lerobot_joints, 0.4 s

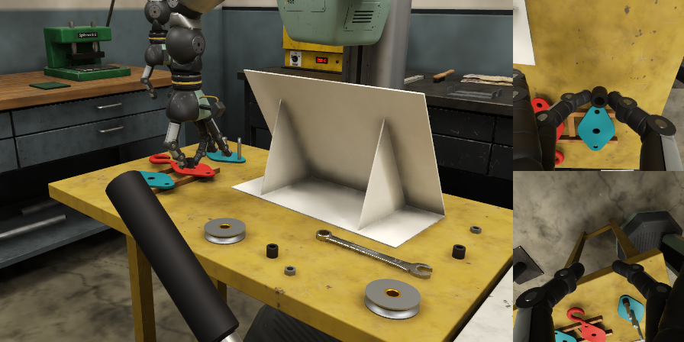R joints 115 61 -128 124 -71 1 -31, 420 -318 1004, 0 0 -100, -100 0 0, 32, tips 0 -26 145, 23 100 131, 0 24 147, -23 100 132. L joints 102 33 -124 100 -62 5 -5, 527 197 955, 0 0 -100, 95 33 0, 16, tips 0 19 144, 23 -88 140, 0 -15 146, -23 -87 141. Torso joints 832. Base. Camera 864 1139 1263, -44 -84 -32, -89 46 0
{"right_j1.pos": 114.9, "right_j2.pos": 60.7, "right_j3.pos": -127.8, "right_j4.pos": 123.9, "right_j5.pos": -70.5, "right_j6.pos": 1.0, "right_j7.pos": -30.5, "right_grip.pos": 25, "right_thumb_x.pos": 0.0, "right_thumb_y.pos": -26.0, "right_thumb_z.pos": 145.5, "right_index_x.pos": 23.0, "right_index_y.pos": 100.1, "right_index_z.pos": 131.5, "right_middle_x.pos": 0.0, "right_middle_y.pos": 23.6, "right_middle_z.pos": 147.1, "right_ring_x.pos": -23.0, "right_ring_y.pos": 100.0, "right_ring_z.pos": 131.5, "left_j1.pos": 102.4, "left_j2.pos": 32.7, "left_j3.pos": -123.7, "left_j4.pos": 100.1, "left_j5.pos": -61.6, "left_j6.pos": 5.5, "left_j7.pos": -5.2, "left_grip.pos": 13, "left_thumb_x.pos": 0.0, "left_thumb_y.pos": 18.7, "left_thumb_z.pos": 144.5, "left_index_x.pos": 23.0, "left_index_y.pos": -88.2, "left_index_z.pos": 140.5, "left_middle_x.pos": 0.0, "left_middle_y.pos": -14.9, "left_middle_z.pos": 146.4, "left_ring_x.pos": -23.0, "left_ring_y.pos": -87.4, "left_ring_z.pos": 140.6, "t1.pos": 831.9, "forward.pos": 0.0, "left.pos": 0.0, "turn_left.pos": 0.0}

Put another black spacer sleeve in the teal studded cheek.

{"right_j1.pos": 114.9, "right_j2.pos": 60.7, "right_j3.pos": -127.7, "right_j4.pos": 123.9, "right_j5.pos": -70.5, "right_j6.pos": 1.0, "right_j7.pos": -30.5, "right_grip.pos": 25, "right_thumb_x.pos": 0.0, "right_thumb_y.pos": -26.1, "right_thumb_z.pos": 145.4, "right_index_x.pos": 23.0, "right_index_y.pos": 102.9, "right_index_z.pos": 128.9, "right_middle_x.pos": 0.0, "right_middle_y.pos": 23.7, "right_middle_z.pos": 147.0, "right_ring_x.pos": -23.0, "right_ring_y.pos": 102.9, "right_ring_z.pos": 128.9, "left_j1.pos": 102.7, "left_j2.pos": 27.1, "left_j3.pos": -119.8, "left_j4.pos": 100.5, "left_j5.pos": -64.5, "left_j6.pos": 6.8, "left_j7.pos": 1.0, "left_grip.pos": 1, "left_thumb_x.pos": 0.0, "left_thumb_y.pos": 14.2, "left_thumb_z.pos": 143.1, "left_index_x.pos": 23.0, "left_index_y.pos": -93.0, "left_index_z.pos": 136.4, "left_middle_x.pos": 0.0, "left_middle_y.pos": -8.3, "left_middle_z.pos": 143.8, "left_ring_x.pos": -23.0, "left_ring_y.pos": -87.5, "left_ring_z.pos": 140.5, "t1.pos": 831.8, "forward.pos": 0.0, "left.pos": 0.0, "turn_left.pos": 0.0}
